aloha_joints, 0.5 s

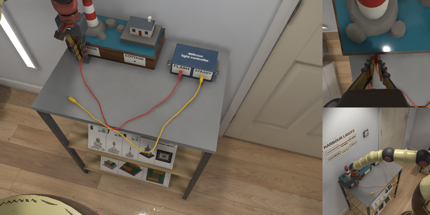R joints -40 66 22 45 0 46 20, 614 495 48, 0 0 -100, 34 -94 0, 11. Torso joints 419. Base. Camera 196 -127 789, 45 26 -85, 55 -83 3
[-0.701, 1.156, 0.384, 0.791, 0.004, 0.806, 0.350, 0.08, 0.419, 0.000, 0.000, 0.000]

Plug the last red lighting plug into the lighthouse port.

[-0.697, 1.204, 0.350, 0.738, -0.010, 0.831, 0.353, 0.00, 0.419, 0.000, 0.000, 0.000]
